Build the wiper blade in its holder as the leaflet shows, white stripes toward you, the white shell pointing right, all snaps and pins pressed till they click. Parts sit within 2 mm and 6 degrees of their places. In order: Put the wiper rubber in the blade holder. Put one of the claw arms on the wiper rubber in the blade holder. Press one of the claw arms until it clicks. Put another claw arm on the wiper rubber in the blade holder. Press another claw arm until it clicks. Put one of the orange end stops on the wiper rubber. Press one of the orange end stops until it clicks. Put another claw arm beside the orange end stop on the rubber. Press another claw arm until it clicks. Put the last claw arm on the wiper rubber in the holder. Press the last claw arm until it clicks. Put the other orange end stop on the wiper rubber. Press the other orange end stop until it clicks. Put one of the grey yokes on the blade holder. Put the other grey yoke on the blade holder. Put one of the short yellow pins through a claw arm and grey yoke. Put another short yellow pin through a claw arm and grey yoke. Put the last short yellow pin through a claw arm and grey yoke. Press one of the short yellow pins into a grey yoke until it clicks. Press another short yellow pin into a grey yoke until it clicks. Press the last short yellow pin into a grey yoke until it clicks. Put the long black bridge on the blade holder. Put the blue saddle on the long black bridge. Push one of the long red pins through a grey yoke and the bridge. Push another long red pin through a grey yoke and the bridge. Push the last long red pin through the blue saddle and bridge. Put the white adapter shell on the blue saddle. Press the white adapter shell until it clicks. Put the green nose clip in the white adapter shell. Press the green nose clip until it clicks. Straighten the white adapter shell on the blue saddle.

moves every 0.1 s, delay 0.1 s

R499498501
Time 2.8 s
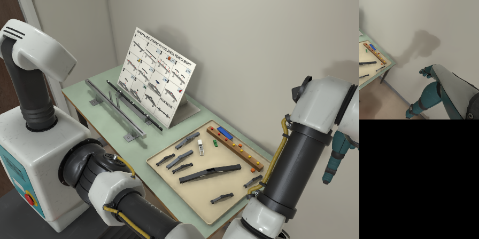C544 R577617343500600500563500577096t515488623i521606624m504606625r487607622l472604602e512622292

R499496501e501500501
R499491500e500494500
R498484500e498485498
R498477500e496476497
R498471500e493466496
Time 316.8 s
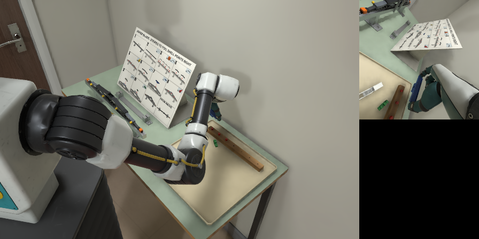C544 R529697471521597512448501586051t515503625i515592626m507545563r490543556l479540552e500663375

R475482495497503503500
R484489496498502502500
R492494498
hold
hold
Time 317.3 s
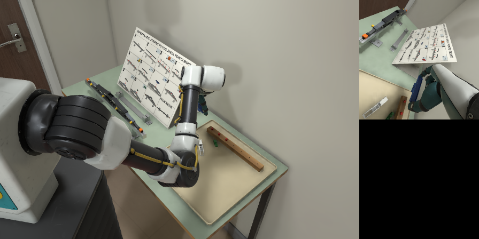C544 R518690469518598507452502588051t515503625i515592626m507545563r490543556l479540552e497666375

hold
B500500501
B498502509
B495507523
B491512539
B488516554
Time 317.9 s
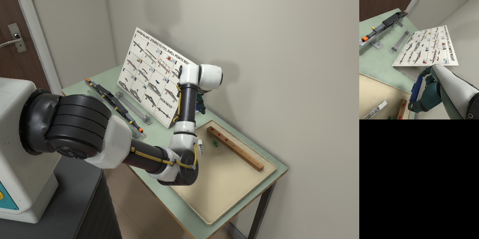C544 R514690472517598508449502586051t515503625i515592626m507545563r490543556l479540552e495666377

B486519564
B485520569
B484520569
B485519566
B488516556
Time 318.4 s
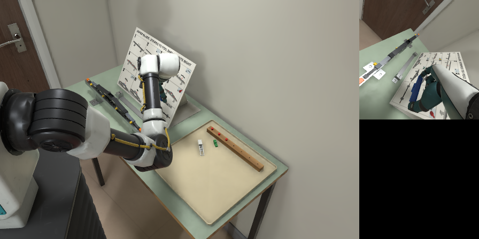C544 R473690487515598512431502572051t515503625i515592626m507545563r490543556l479540552e477666390

B490512544
B494508528
hold
hold
R499499501 B500500500
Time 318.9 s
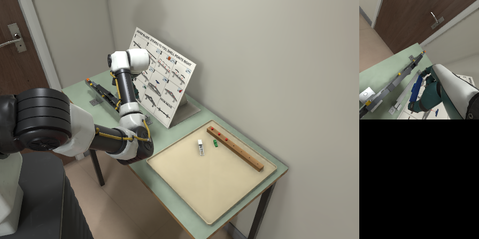C544 R448689491514598514422502562051t515503625i515592626m507545563r490543556l479540552e465665396

R496498501500501500500
R490496502500502501500
R481494505499505502500
R473494510498508502500
R465495513497510503500
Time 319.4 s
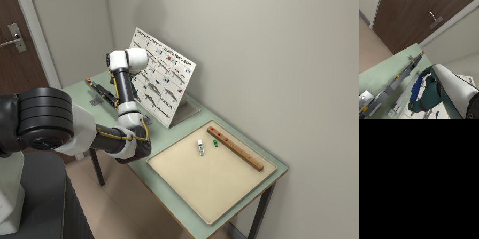C544 R446689492512598513424501565051t515503625i515592626m507545563r490543556l479540552e462666398

R461498514497510503500
R465502512497508502500
R471506509498507502500
R482507505499505501500
R491505501500503501500
